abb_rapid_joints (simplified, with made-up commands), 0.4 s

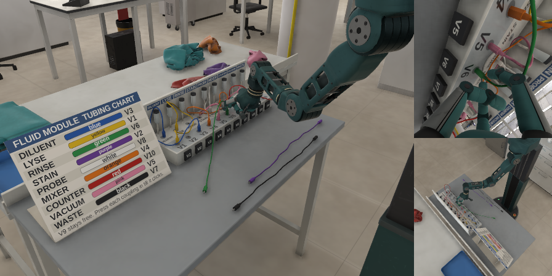R joints 24 30 71 6 -92 -26, 636 -181 965, 77 5 -63, 63 1 77, 28, tips 0 30 106, 16 9 152, -16 9 152. Torso joints 795. Base. Camera -168 782 1625, 59 -60 -54, -72 -69 0
MoveAbsJ [24.4,29.8,71.1,5.9,-91.9,-26.2], v10, fine, tool0;
g_MoveTo 27.7;
Set_thumb [0.0,29.9,106.4];
Set_index [15.9,9.2,152.0];
Set_middle [-15.8,9.1,152.5];
Set_torso [795.4];
Set_base [0.0,0.0,0.0];

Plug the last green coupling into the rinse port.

MoveAbsJ [26.4,25.3,86.4,6.4,-102.7,-27.0], v200, fine, tool0;
g_MoveTo 27.2;
Set_thumb [0.0,29.7,105.8];
Set_index [15.7,9.2,151.4];
Set_middle [-15.7,9.1,152.5];
